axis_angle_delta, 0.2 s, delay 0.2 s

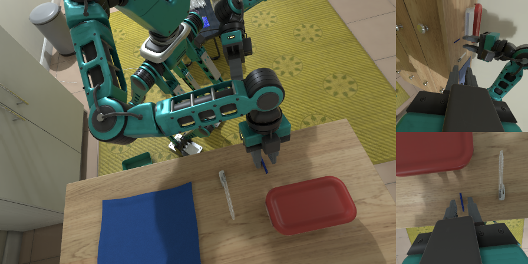R 546 -269 47, 21 -19 -96, -66 -75 1, 28. L 404 -146 106, 56 -73 -39, 13 -39 91, 19. Camera 597 -480 600, -37 30 -88, 82 56 -15

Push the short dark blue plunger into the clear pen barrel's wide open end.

right position: 0.0 0.0 0.0; rotation: 0.27 -0.30 0.92 0.2
left position: 0.0 -0.3 -0.4; rotation: -0.88 -0.42 0.23 3.1
